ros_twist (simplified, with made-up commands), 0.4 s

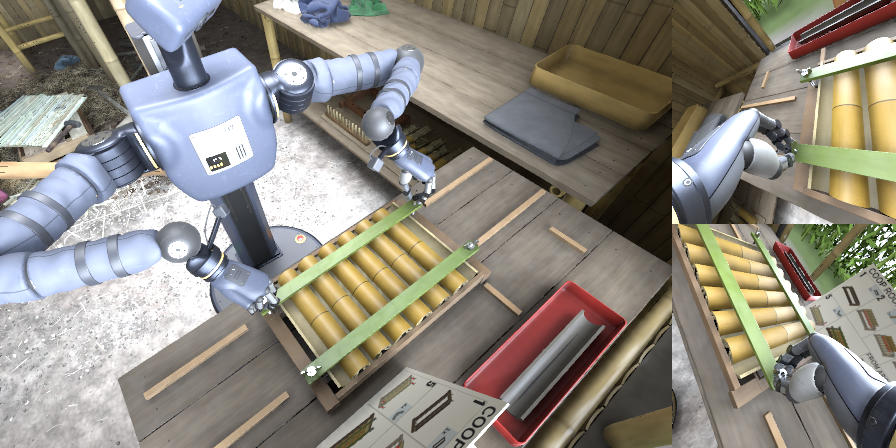R 448 -93 876, 0 0 -100, 77 63 0, 9, tips 15 35 124, 24 58 125, 5 60 125, -10 43 56, -22 42 51. L 414 359 877, 0 0 -100, -77 -63 0, 8, tips 16 -36 124, 25 -61 126, 6 -57 124, -10 -43 56, -21 -42 51. Base. Camera 840 -104 1552, -55 29 -79, 54 84 -7

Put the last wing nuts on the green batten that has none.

right_twist: {linear: {x: 0.009, y: -0.005, z: 0.001}, angular: {x: 0.00, y: 0.00, z: 0.00}}
right_gripper: {position: 0.000}
right_thumb: {thumb_x: 0.000, thumb_y: -0.002, thumb_z: 0.001}
right_index: {index_x: 0.002, index_y: 0.001, index_z: 0.000}
right_middle: {middle_x: 0.002, middle_y: 0.002, middle_z: 0.000}
right_ring: {ring_x: 0.000, ring_y: 0.000, ring_z: 0.000}
right_little: {little_x: 0.000, little_y: 0.000, little_z: 0.000}
left_twist: {linear: {x: 0.000, y: 0.000, z: 0.000}, angular: {x: 0.00, y: 0.00, z: 0.00}}
left_gripper: {position: 0.000}
left_thumb: {thumb_x: 0.000, thumb_y: 0.000, thumb_z: 0.000}
left_index: {index_x: 0.000, index_y: 0.003, index_z: -0.003}
left_middle: {middle_x: 0.000, middle_y: 0.000, middle_z: 0.000}
left_ring: {ring_x: 0.000, ring_y: 0.000, ring_z: 0.000}
left_little: {little_x: 0.000, little_y: 0.000, little_z: 0.000}
cmd_vel: {linear: {x: 0.000, y: 0.000}, angular: {z: 0.000}}
